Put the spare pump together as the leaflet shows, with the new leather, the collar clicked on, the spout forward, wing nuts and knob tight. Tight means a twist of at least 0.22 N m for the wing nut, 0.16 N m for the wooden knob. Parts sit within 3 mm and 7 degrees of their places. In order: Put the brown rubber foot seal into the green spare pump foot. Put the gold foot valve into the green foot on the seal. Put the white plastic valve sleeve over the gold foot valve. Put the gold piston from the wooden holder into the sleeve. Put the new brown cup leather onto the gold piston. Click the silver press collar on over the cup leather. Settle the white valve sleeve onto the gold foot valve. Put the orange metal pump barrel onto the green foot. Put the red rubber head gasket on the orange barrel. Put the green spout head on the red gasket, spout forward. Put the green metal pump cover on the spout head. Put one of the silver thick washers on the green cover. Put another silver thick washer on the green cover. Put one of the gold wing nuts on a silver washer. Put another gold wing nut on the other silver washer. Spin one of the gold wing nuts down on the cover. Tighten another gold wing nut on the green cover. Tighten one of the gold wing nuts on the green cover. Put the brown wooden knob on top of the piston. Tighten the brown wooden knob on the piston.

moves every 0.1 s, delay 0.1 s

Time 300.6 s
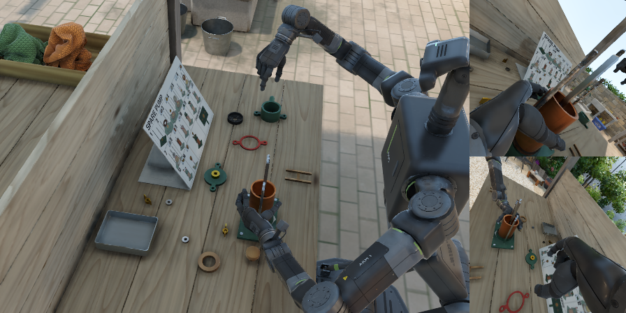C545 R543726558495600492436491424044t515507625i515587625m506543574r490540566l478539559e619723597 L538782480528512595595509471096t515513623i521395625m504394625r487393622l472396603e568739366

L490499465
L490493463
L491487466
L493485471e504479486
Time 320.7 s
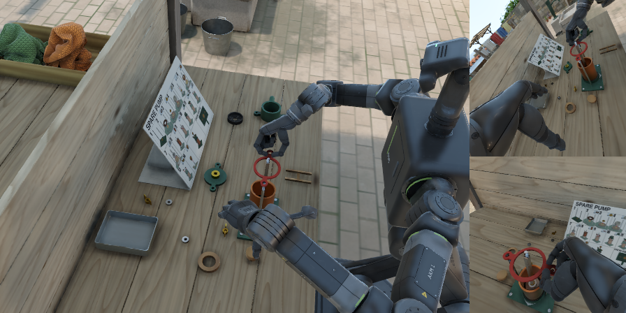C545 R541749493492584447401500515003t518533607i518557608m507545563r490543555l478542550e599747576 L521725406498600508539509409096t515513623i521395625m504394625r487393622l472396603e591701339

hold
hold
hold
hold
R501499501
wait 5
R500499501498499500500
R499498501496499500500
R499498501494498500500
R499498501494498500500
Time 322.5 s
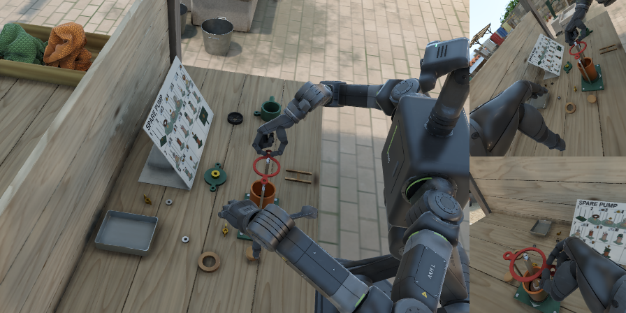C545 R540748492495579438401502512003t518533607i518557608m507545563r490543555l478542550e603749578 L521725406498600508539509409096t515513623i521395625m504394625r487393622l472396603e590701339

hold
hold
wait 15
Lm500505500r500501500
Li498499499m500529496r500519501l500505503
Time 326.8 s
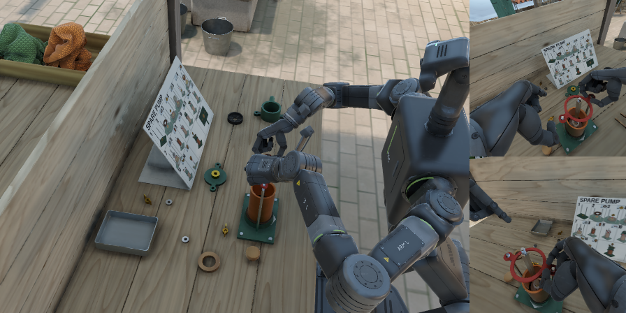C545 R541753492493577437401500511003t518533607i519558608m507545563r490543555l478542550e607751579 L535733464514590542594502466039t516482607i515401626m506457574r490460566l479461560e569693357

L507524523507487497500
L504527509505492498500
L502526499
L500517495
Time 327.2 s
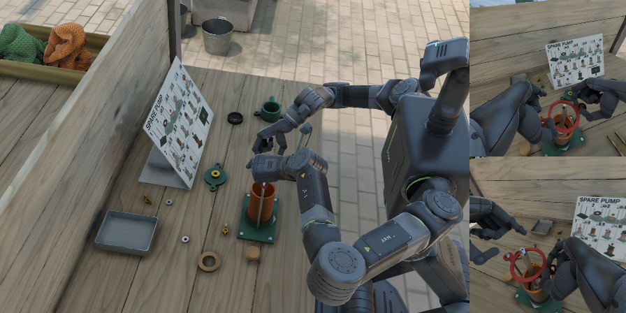C545 R540753492493577436401501511003t518533607i519557608m507545563r490543555l478542550e607751579 L538742474510584553598500483034t516478607i515401626m506457574r490460566l479461560e562698365

Lt500503500i500499500
Lt500498499i500510502m500500498r500500498l500500498
Lt501500500i500501500m501500500r500500501l500500499
Li500500499r500500501l500500501
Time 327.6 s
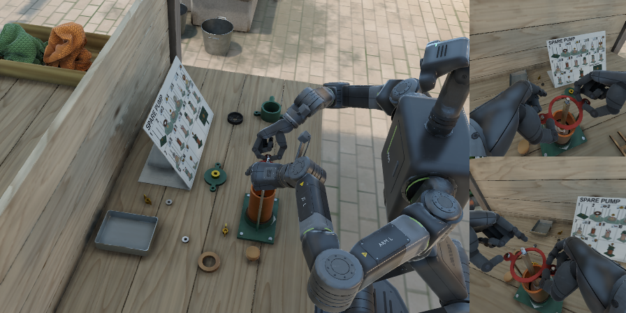C545 R541753492493577437401500511003t518533607i519557608m507545563r490543555l478542550e607751579 L537746473510584553599499483034t516478606i515403626m506457574r490460566l479461559e562701364

Li500498498m500500501r500500501l500500501
L501499499i500502499
R501499499 L501498499i500504500
Li500505499
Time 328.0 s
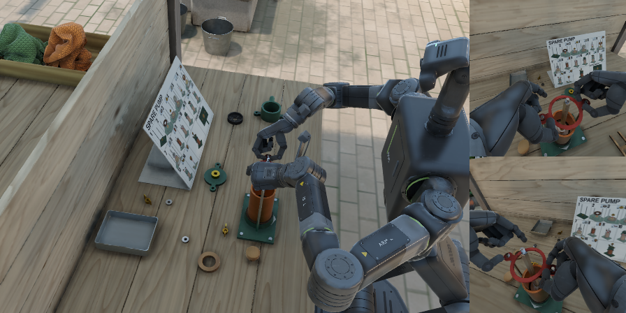C545 R541753492493577437401500511003t518533607i519557608m507545563r490543555l478542550e607751579 L537746473510584553599499483032t517478606i515405625m506457574r490460566l478461560e562701364

R501499499 Lt499504500i500505497
Li500505494
Li500505492
Li500504492
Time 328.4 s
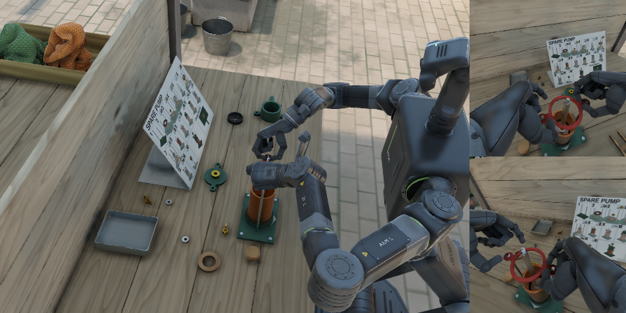C545 R541753492493577437401500511003t518533607i519557608m507545563r490543555l478542550e607751579 L537746472510584553599499483031t517481606i515413622m506457574r490460566l478461560e562701363

Lt500501500i500504492
Li500504493
Li501505494
R501499499 Li501505496
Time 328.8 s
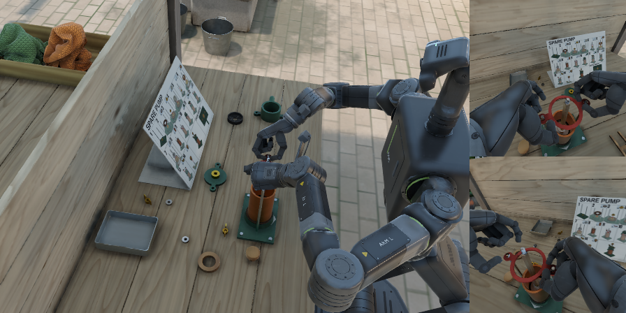C545 R541753492493577436401500511003t518533607i519557608m507545563r490543555l478542550e607751579 L537746473510584553599499483029t516482606i515420610m506457574r490460566l478461560e562701363

Li501504498
Li500504499
Li500505500
Li501505500
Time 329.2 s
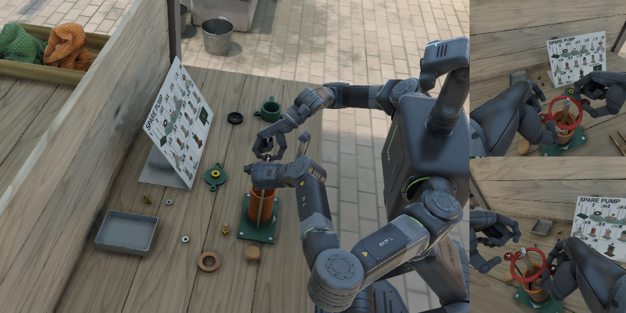C545 R541753492493577436401500511003t518533607i519557608m507545563r490543555l478542550e607751579 L537746473510584553599499483026t516482607i516426607m506457574r490460566l478461560e562701363

Li501505500
Li501505500
Li500505500
Li500505500
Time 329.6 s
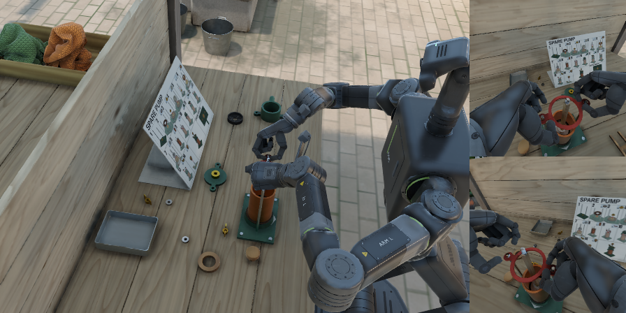C545 R541753492493577436401500511003t518533607i519557608m507545563r490543555l478542550e607751579 L537746473510584553599499483023t516482607i517431607m506457574r490460566l478461560e562701363

Rt501510494i501491495 Li500505500
Rt501512493i501490494 Li501505500
Rt501511494i501491495 Li501505500
Rt501508495i501493496 Li501505500
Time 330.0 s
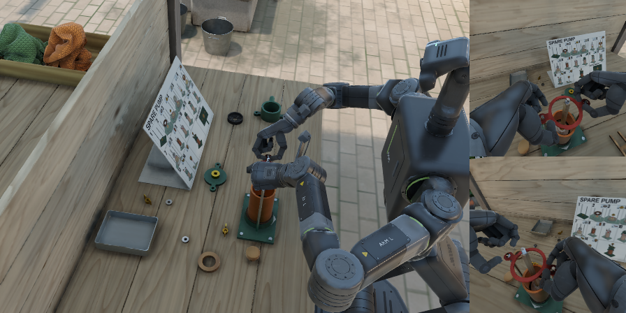C545 R541753492493577436401500511003t518533607i518557609m507545563r490543555l478542550e607751579 L537746472510584553599499483020t516482607i518437608m506457574r490460566l478461560e563701363

Lt500499500i500503500
Lt501491498i501506496m500500498r500500498l501500499
Lt500498500i500502500m500499500r500499500l501500500
Lt501496500m500500501r500500501
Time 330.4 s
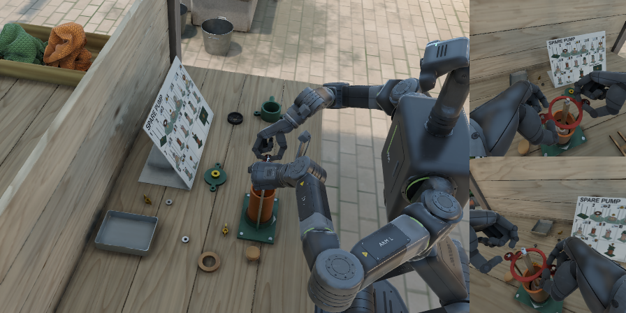C545 R541753492493577436401500511003t518533607i518558609m507545563r490543555l478542550e607751579 L538746472510584553599499483015t517480606i519443607m506457574r490460566l479461559e563701363

Lt500496501m500500501r500500501
hold
Lt501495500
Lt501495500
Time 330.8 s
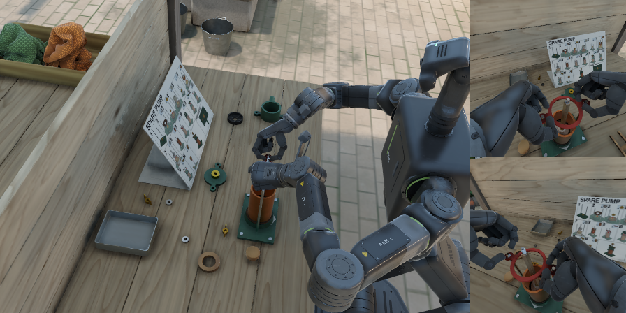C545 R541753492493577436401500511003t518533607i518558609m507545563r490543555l478542550e607751579 L538746472510584553599499483009t517474607i519443608m506457574r490460566l479461560e563701363

Lt500495500
Lt500495500
Lt500495499
Rt501507496 Lt500495499
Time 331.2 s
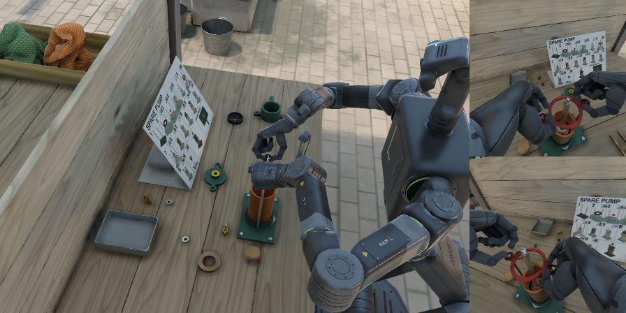C545 R541753492493577436401500511003t518533607i518558609m507545563r490543555l478542550e607751579 L538746472510584553599499483003t518468607i519443608m506457574r490460566l479461560e562701363

Rt501506497i501494497 L501503500500499501500t500496498i500505498m500500499r500500499l500500499
Rt501505498i501495498r500500501l501499501 L501507500t500501500i499500500m500499500l499500500e499500501
R501502500500500499500t501504498i501496498m500500501 L501511500t500501500i500501500m500499500l499500500e499503501
R501505500499500497500t500503498m500500502r500499502l501499502 L501512500t500499501i500498501m500500501l500500501
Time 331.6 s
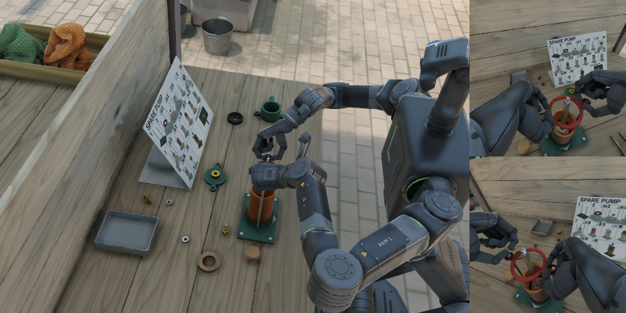C545 R541753492493577436401500511003t518533607i518558609m507545563r490543555l478542551e607751579 L537748473508584553599500484000t518463605i519445607m506457573r490460566l479461559e562702364

R501508500499500495500i500497498m500499503r500499503l501499502 L501512500l501500500
R500509500499501495500m500499503r500499503l501499502 L501512500
R500511500m500500503l500499502 L501512499
R501513500m500500502 L501514499
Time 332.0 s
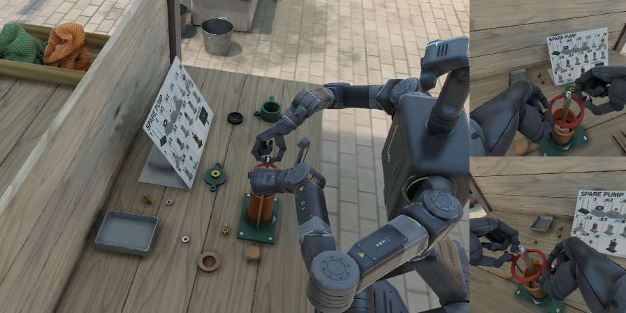C545 R541756492497576436401507512003t518533606i518558609m507544566r490542559l479541553e608752579 L537753473508584553599501484000t518462606i519444608m506457573r490460566l479461559e562705364

R501515500 L502517500
R501515500 L503518503
R501516500 L503516503m500500502
R501514500 L503516503
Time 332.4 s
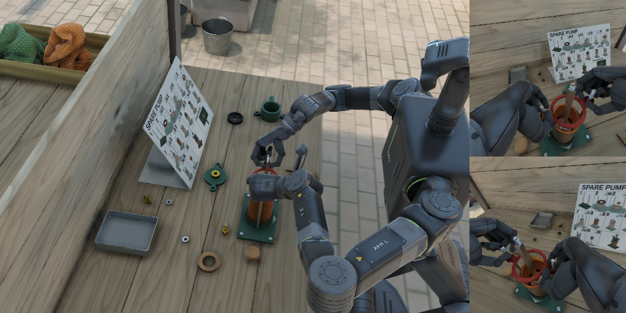C545 R541762492497576436401507512003t519533606i518558608m507544567r490542560l478540554e610754579 L537758472508584553599500484000t518462606i519444608m506456573r490460566l479461559e562708364

R502514500 L503516503
R502514500 L503517503m500501502e497508504
R501514500 L503516502
R501514500 L503515501
